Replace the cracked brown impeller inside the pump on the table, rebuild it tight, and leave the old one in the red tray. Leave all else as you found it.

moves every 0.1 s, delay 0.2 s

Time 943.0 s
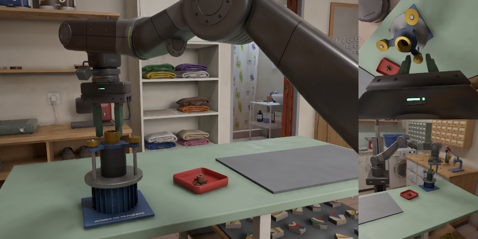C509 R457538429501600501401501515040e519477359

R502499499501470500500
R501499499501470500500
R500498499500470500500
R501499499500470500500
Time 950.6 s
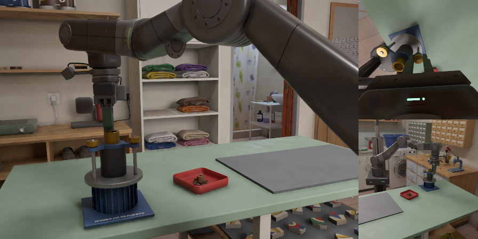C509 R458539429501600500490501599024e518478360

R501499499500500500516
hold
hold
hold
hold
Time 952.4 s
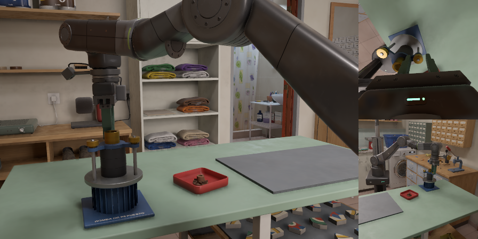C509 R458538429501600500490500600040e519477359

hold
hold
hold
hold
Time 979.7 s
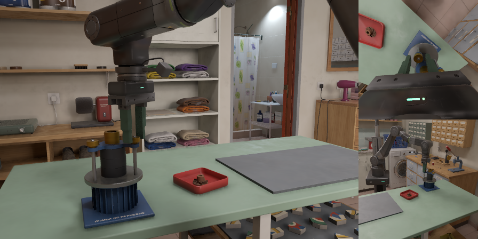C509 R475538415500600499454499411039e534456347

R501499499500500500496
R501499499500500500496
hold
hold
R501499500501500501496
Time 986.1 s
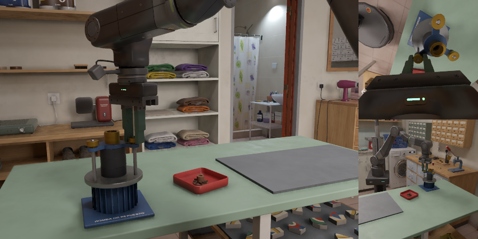C509 R475539415500600500425500566025e534456347

R500498499500513500500
R500498499500512500500
R500499499500512500500
R500499499500513500500
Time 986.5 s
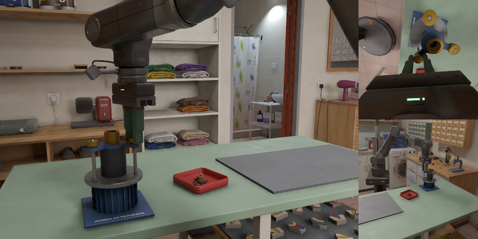C509 R475539415500600500441500581025e534456347

R501499499500513500500
R501499499500509500500
R501499499500506500500
R500499499500505500500
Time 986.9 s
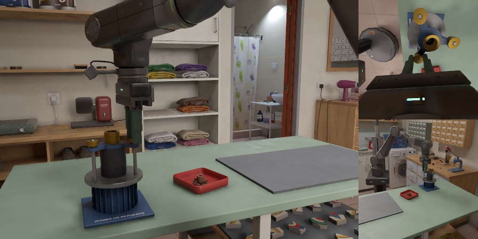C509 R475539415500600500456500590025e534456347

R500499499500504500500
R500499499500504500500
R500499499500505500500
R500499499500505500500
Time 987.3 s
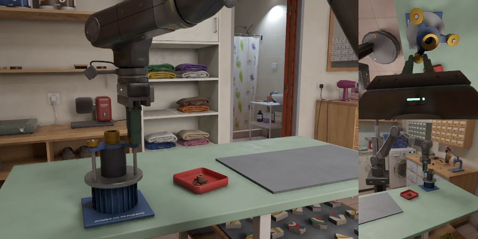C509 R475539415500600500462500592025e534456347

R500499500500504500500
R500499500500504500500
R500499500500505500500
R500499500500505500500
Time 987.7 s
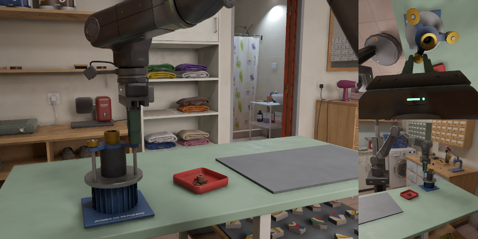C509 R475539415500600500468500595025e534457347

R501499499500500500500
hold
hold
hold
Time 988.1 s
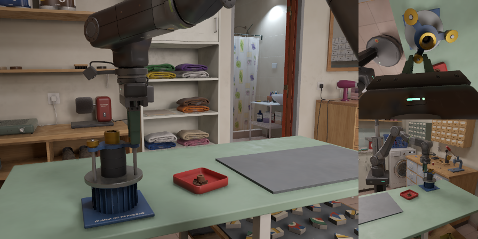C509 R475539415500600500471500596025e534456347

hold
R501499499500499500515
R501499499500499500512
hold
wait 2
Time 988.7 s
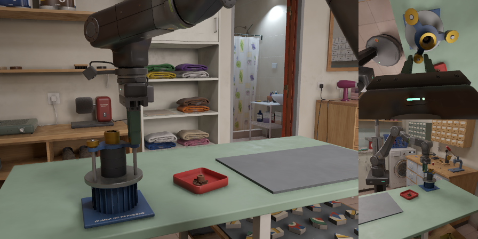C509 R475539415501600500470500595039e534456347

R501498500
R501497500
R501495499
R501493499
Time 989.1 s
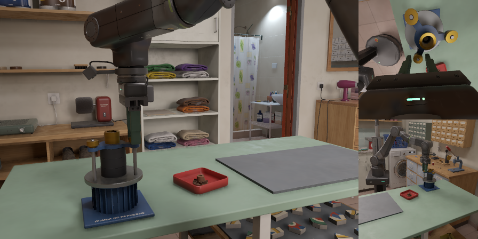C509 R475538415501600500470500595037e534457347

R501491499
R501490499
R501489499500495500500
R501489499500488500500
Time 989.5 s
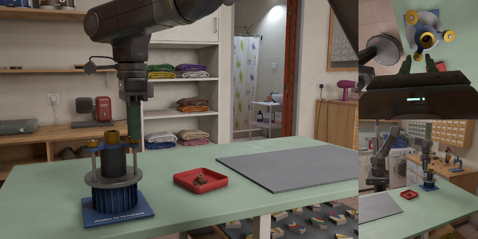C509 R475535415500600500470500595037e534456347

R500490500500484500500
R499490501500482501500
R497493502500482500500
R495495504500482500500
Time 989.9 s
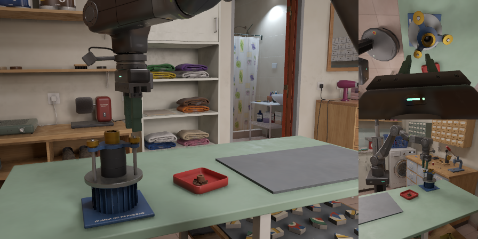C509 R474531415500600500449500586037e535456347

R493498505500481500500
R494498505500482500500
R494499505500482500500
R494499506500482501500
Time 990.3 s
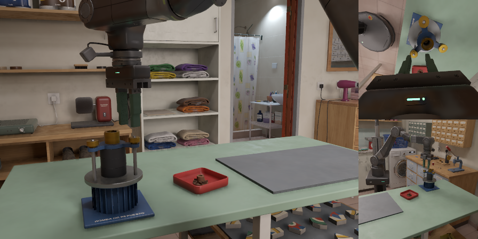C509 R471529418501600500427501568037e532459349

R494499505500482501500
R494499504500482500500
R493500504501482500500
R493500505501482500500
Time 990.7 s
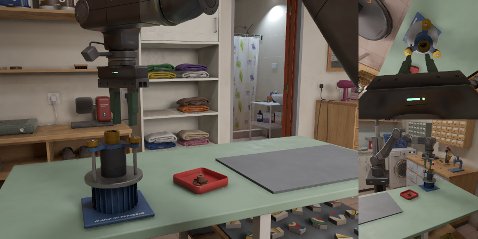C509 R469530420500600500412500548037e530461351

R493499505500482500500
R493499506500482500500
R494499506500482500500
R494499505500482500500
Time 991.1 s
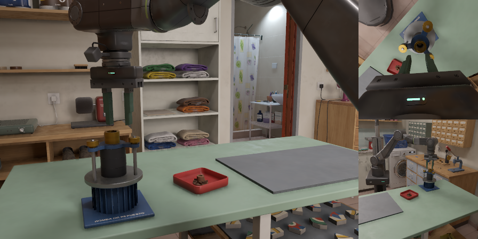C509 R464530423500600500402500518037e526466354

R493499505500482501500
R493499504500481501500
R493498505500482500500
R493499505500482500500
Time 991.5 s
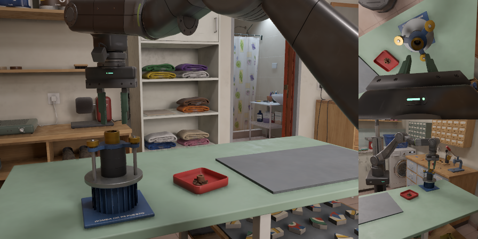C509 R461530426500600500401500489037e523471356

R494501505500482500500
R495503504500482500500
R496505503501487500500
R498507501501494501500
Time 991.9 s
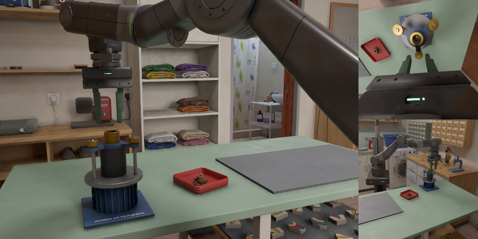C509 R458530428500600499408500462037e519477359

R501508499
R502509499500500500500
R501509499
R501508498
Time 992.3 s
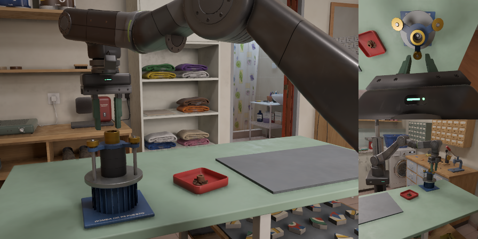C509 R457534429500600500410500457037e519477359

R501506498
R501504499
R501503499
R501502499
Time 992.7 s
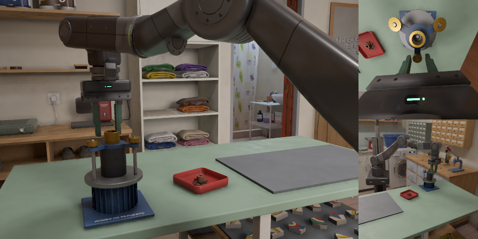C509 R457538429500600500410500457037e519477359

hold
hold
R502499500500500500495
R503499500500500500463
R502499500
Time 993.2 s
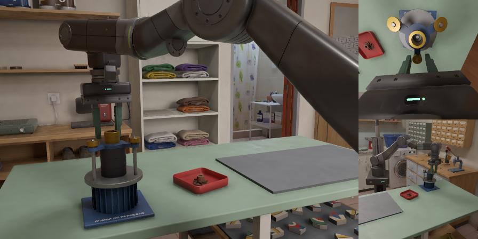C509 R457539429500600500410500457037e519477359

hold
hold
hold
hold
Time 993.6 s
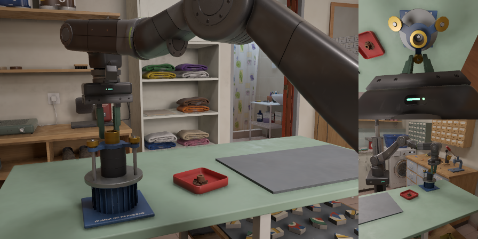C509 R457539429500600500410500457024e519477359

R501499499500505500500
R501499499500509500500
R501499499500510500500
R501498499500510500500
R501498500500510500500
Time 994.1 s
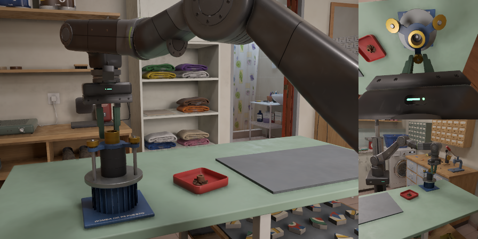C509 R457539429500600500406500467024e519478359

R500498500500511500500
R500498500501511500500
R501498499501510501500
R501498499500510501500
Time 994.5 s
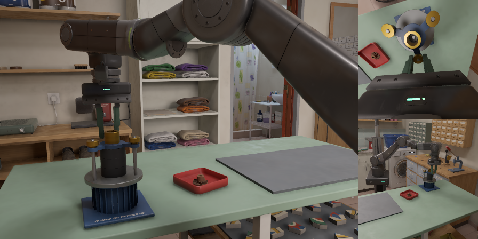C509 R457539429500600500402500483024e519478360

R501498499500510500500
R501498499500510500500
R501498499500511500500
R501498499500511500500
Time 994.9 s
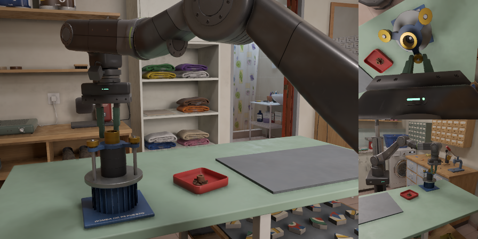C509 R457539429500600500400500498023e519478360

R501498499500510500500
R501498499500510500500
R501498499501510500500
R501498499501510500500
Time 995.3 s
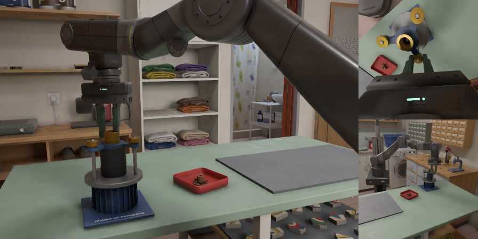C509 R457539429500600500401500514023e519478360

R501498499500510500500
R501498499500511500500
R501498499500511500500
R500498499500510500500
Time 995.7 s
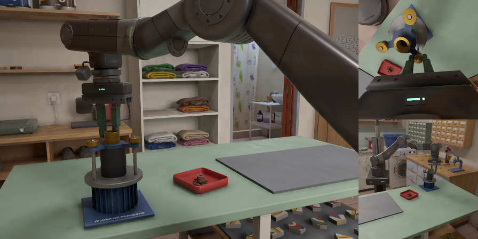C509 R458539429500600500404500528023e519477359

R500498499500510500500
R500498499500510500500
R500498499500511500500
R500498499500511500500
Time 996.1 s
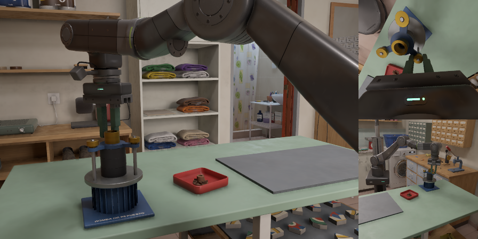C509 R458539429500600500410500543023e519477359

R500498499500510500500
R500498499500507500500
R500498499500505500500
R500498499500504500500
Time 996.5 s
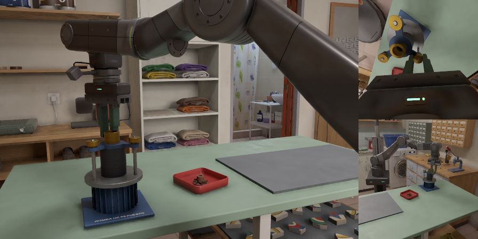C509 R458539429500600500417500556023e519478360

R500498499500503500500
R500498499500503500500
R500498499500504500500
R500498499500504500500
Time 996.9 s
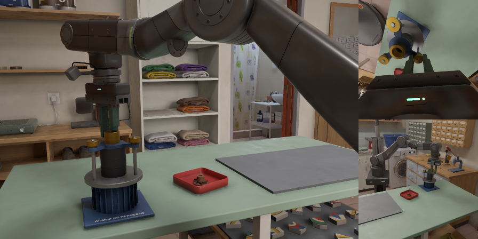C509 R458539429500600500420500560023e519478360

R500498499500503500500
R500498499500503500500
R500498499500504500500
R500498499500504500500
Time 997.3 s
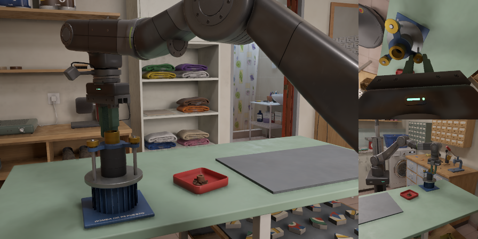C509 R458539429500600500424500565023e519478360

R500498499500503500500
R500498499500503500500
R500498499500504500500
R500498499500504500500
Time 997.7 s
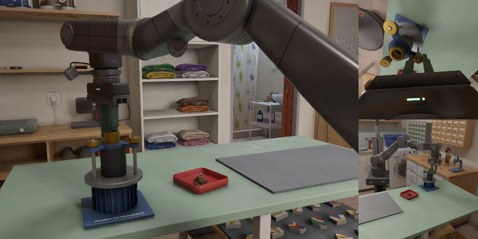C509 R458539429500600500428500569023e519478360

R500498499500503500500
R500498499501504500500
R500498499500504500500
R500498499500503500500
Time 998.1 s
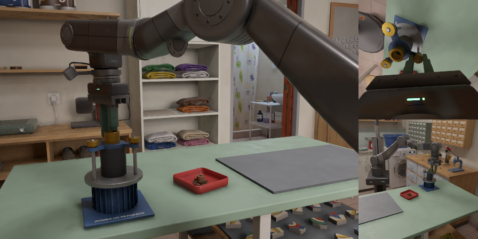C509 R458539429500600500431500572023e519478360

R500498499500503500500
R500498499500504500500
R500498499500504500500
R500498499500504500500
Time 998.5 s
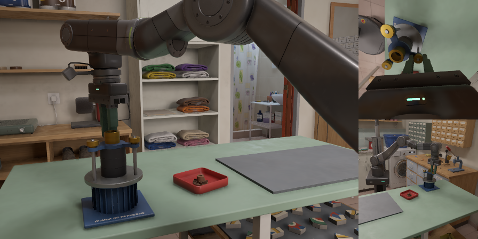C509 R458539429500600500435500576023e519478360

R500498499500504500500
R500498499500503500500
R500498499500503500500
R500498499500504500500
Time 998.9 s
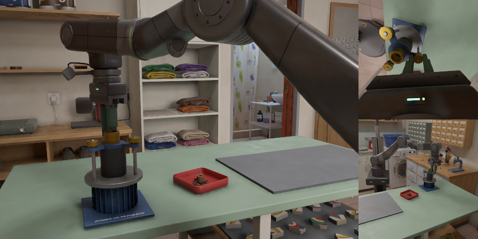C509 R458539429500600500439500580023e519478360

R500498499500504500500
R500498499500504500500
R500498499500504500500
R500498499500504500500
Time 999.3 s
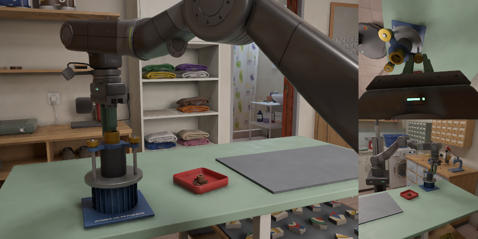C509 R458539429500600500444500583023e519478360

R500498499500504501500
R500498499500504501500
R500498499501503500500
R500498499501503500500
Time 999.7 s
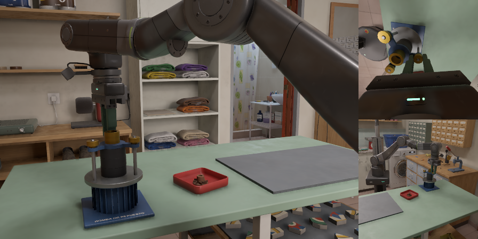C509 R458539429500600500448500585023e519478360

R501499499500500500500
hold
hold
hold
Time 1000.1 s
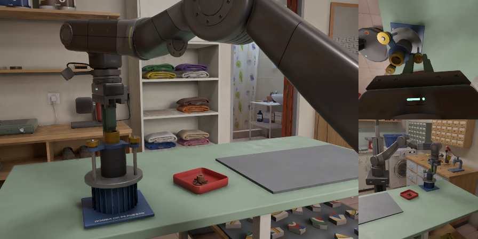C509 R458539429500600500450500586023e519478359

hold
R501499499500499500514
hold
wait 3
R501497499
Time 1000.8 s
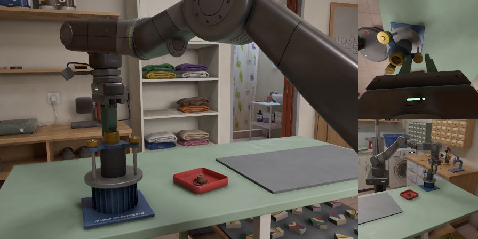C509 R458539429500600500449500586037e519478360

R501495499
R501493499
R501491499
R501489499500499501500
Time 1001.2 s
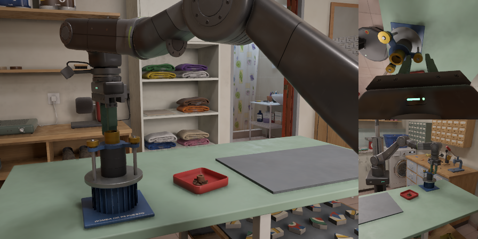C509 R458537429501600500449500586037e519478360

R502488498500496501500
R502488498500490500500
R501488498500484500500
R500489495500482500500
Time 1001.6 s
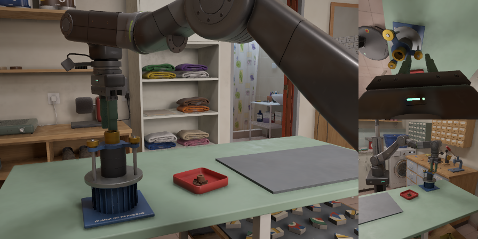C509 R458533429500600500442500582037e519477359

R500491492500482500500
R499494490500482500500
R499497488500482500500
R499499488500483500500
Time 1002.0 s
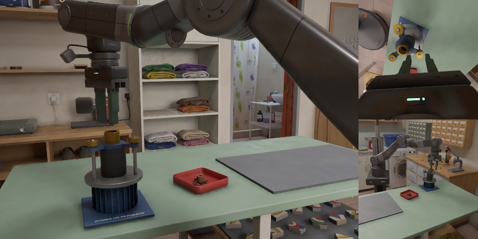C509 R457529426500600500422500562037e519475358

R499499488500483500500
R498499488500482500500
R498499488500482501500
R499499488500482501500
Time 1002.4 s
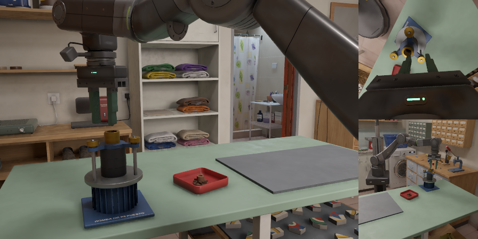C509 R456529422500600500409500542037e520473355

R500498488500482500500
R499498488500483500500
R499499488500483500500
R499499488500482500500
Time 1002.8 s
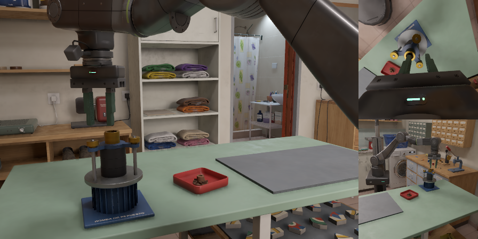C509 R455529417500600500401500512037e521469351

R499498488500482500500
R499499488500482500500
R499499488500482501500
R499499488500483501500
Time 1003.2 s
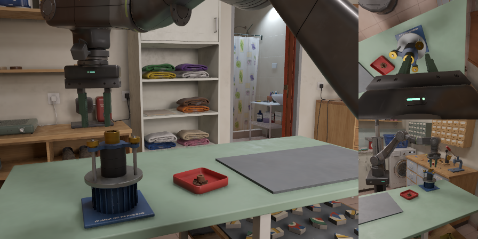C509 R454529412500600499401500484037e522466348

R499501489500484500500
R499505491500487500500
R500508494500491500500
R502509497500495500500
